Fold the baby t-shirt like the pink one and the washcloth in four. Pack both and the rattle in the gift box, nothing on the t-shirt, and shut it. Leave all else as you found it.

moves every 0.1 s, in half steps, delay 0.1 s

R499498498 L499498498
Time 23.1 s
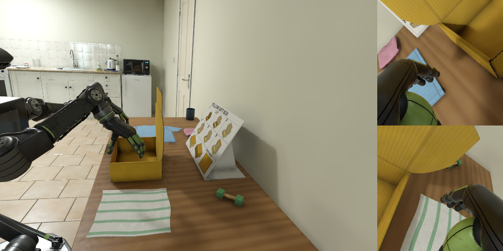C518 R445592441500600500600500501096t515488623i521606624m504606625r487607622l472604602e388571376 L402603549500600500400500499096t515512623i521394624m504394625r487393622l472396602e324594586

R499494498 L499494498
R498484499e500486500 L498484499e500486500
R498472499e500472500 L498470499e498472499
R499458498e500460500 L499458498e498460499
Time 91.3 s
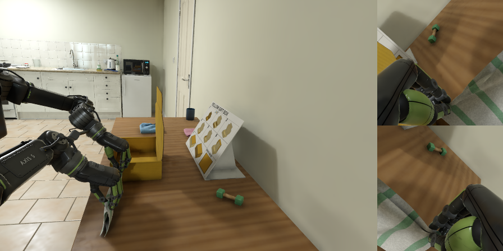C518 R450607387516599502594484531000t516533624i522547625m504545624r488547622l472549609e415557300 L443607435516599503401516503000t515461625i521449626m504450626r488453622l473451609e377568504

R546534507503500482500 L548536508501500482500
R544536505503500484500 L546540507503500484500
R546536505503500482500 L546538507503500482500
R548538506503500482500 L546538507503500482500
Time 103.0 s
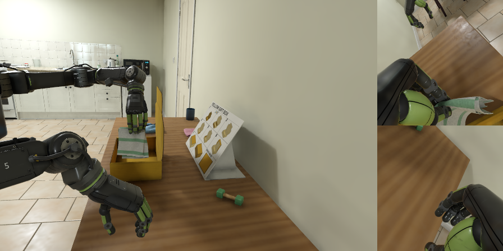C518 R467597353500600500595500531041t515519624i521575625m504575626r488575622l472578610e401542281 L447576458500600500479501598000t515465625i521450625m504450626r488453621l473451609e379534511

L475496607e456502529
L473502609e459508526
L476510605e465506519
Re502500501 L479522600e475508514
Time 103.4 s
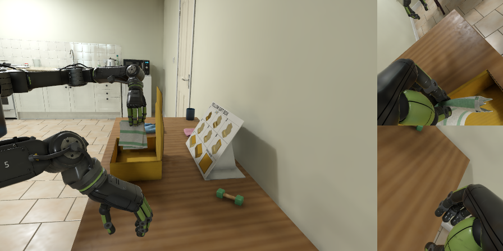C518 R467597353500600500595500531041t515519624i521575625m504575626r488575622l472578610e401542281 L442576481500600499479501598000t515465625i521450625m504450626r488453621l473451609e368535518

L484532589
L487542580
L490552572
L492556564
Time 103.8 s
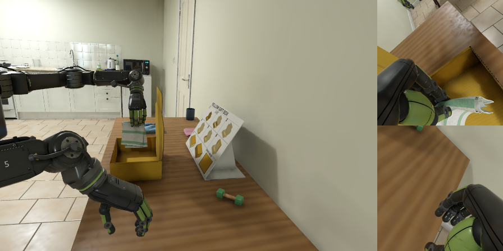C518 R467597353500600500595500531041t515519624i521575625m504575626r488575622l472578610e402542281 L439584500500600499479501598000t515465625i521450625m504450626r488453621l473451609e364537520

L495562538
L497568510
L500566487500500500500e506522495
L503558476496500499500e506520493
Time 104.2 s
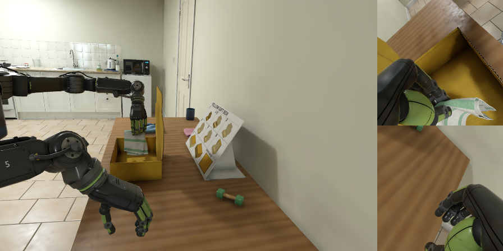C518 R467597353500600500595500531041t515519624i521575625m504575626r488575622l472578610e402542281 L438599506500600499479501598000t515465625i521450625m504450626r488453621l473451609e364543520

L507546460490500497500e509522492
L510540451488500497500
L509534446487500496500
L508530444485498496500
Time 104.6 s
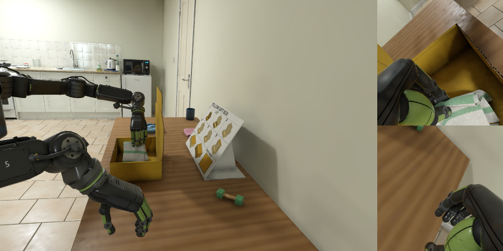C518 R467597353500600500595500531041t515519624i521575625m504575626r488575622l472578610e402541281 L440609498501600493479508598000t515464625i521450625m504450626r488453621l473451609e366548519

L507530446485498496500
L509530448487500496500
L508530450487500496500
L508528452485500496500
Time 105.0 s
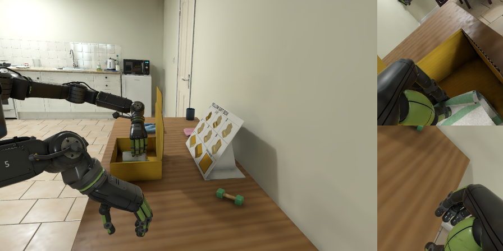C518 R467597353500600500595500531041t515519624i521575625m504575626r488575622l472578610e402541281 L442616486504598482479519596000t515464625i521450625m504450626r488453621l473451609e367554517

L507530456484500497500e513526483
L507530456485500496500e516524482
L508528459487500496500e514526481
L507524462488500497500
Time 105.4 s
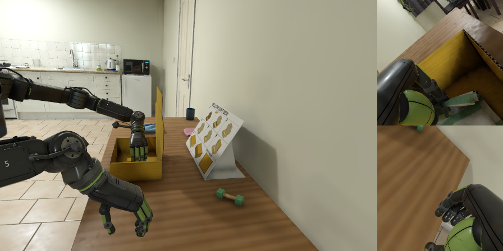C518 R467597353500600500595500531041t515519624i521575625m504575626r488575622l472578610e402541281 L444622476506595471480530593000t515464625i521450625m504450626r488453621l473451609e370559513

L504514478492500498500
hold
L498498499
hold
hold
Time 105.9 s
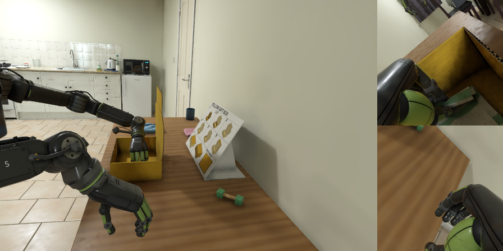C518 R467597353500600500595500531041t515519624i521575625m504575626r488575622l472578610e402541281 L446625472508594467480534592000t515464625i521450625m504450626r488453621l473451609e371563511

hold
R501496467498498499500 L495494503t501486496i499506498m500502499r500498501l499497500
R504494435495496496500 L492486506t501499498i500493501m500491500r500492501l497489501
R507492410495496496500 L494458507t500512499i500482501m500479500r499476501l498477501
R507492404492494498500 L496428505t500518499i500476500m500477500r499475500l501479500
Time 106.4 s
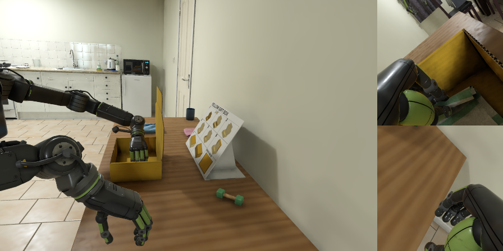C518 R468597344501600497594500533041t515519624i521575625m504575626r488575622l472578610e398541278 L445623472507594467480534592002t515464625i521449626m504446626r488448622l471445610e370563512

R508492400492494498500 L497408503i500479499m500483500r500481499l502482499
R508492402493494496500 L495402503r501491499l502492499e490454520
R508494402493494496500 L493400502501500502500t500503500l501495499e491450518
R506494402492494498500 L490402499508500502500e491450518
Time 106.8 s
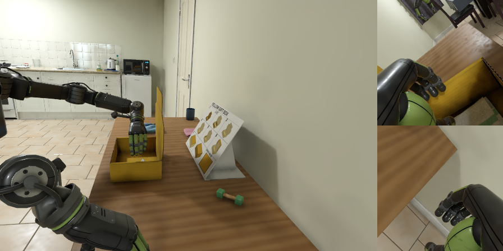C518 R470595323503600492593500537041t515519624i521575625m504575626r488575622l472578610e387539271 L444604473508594467480534592041t515481624i521425626m504426626r487425622l472424609e367555516

R504494399492494498500 L476428491524502505500l500498500
R504490399493494496500 L461454484539502509500
R507492398493492496500 L458472481541502510500
R507498398492492498500 L461486484536502506500
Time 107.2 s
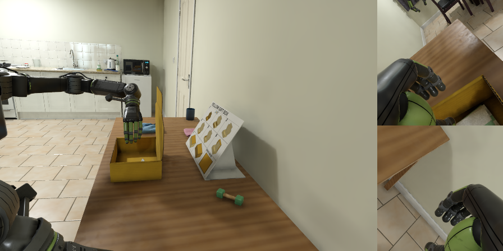C518 R472594301506599488591499541041t515519624i521575625m504575626r488575622l472578610e378539267 L439591472503599487480513597042t515482624i521424626m504425626r488424622l472422609e364544520

R506496400492494498500 L477496493522500504500
R505492406493494496500 L492498500508500502500
R504492420493494496500
R501494440
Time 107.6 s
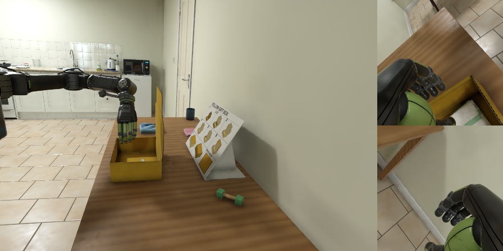C518 R474594279509598483589500546041t515519624i521575625m504575626r488575622l472578610e375539266 L435590471500600500480500598042t515482624i521424626m504425626r488424622l472422609e363540521

R499494466496498499500
hold
hold
L498498501
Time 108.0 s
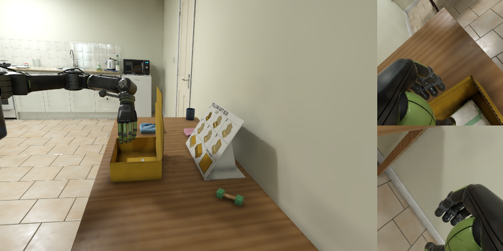C518 R474593273510598481588500547041t515519624i521575625m504575626r488575622l472578610e374539266 L435590471500600500480500598042t515482624i521424626m504425626r488424622l472422609e363540520

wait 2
R497498503
L496498501
hold
R498496501
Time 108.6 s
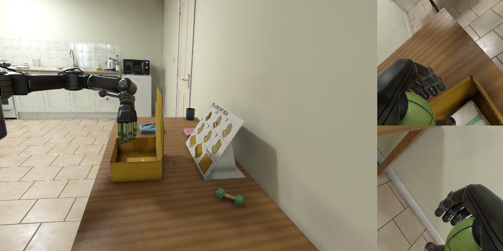C518 R474594273510598481588500547041t515519624i521575625m504575626r488575622l472578610e374539265 L434590470500600500480500598042t515482624i521424626m504425626r488424622l472422609e363540521

hold
R498496501
B502501503
B507505513
L499500502 B514510528
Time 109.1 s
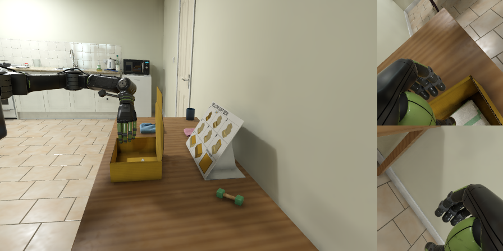C518 R475593274510598482588500548041t515519624i521575625m504575626r488575622l472578610e375539266 L434590471500600500480500598042t515482624i521424626m504425626r488424622l472422609e363540521

B522515543
B528520555
B533524563
B536527570
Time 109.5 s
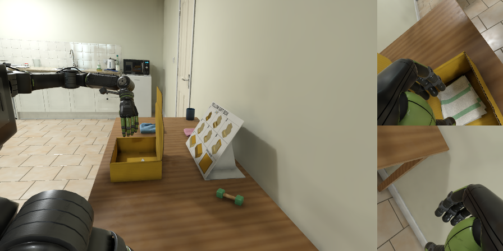C518 R498593305512598483581500559041t515519624i521575625m504575626r488575622l472578610e396539279 L431590494500600500467500594042t515482624i521424626m504425626r488424622l472422609e355540531

B537528574
B537528575
B535527571
B532525565
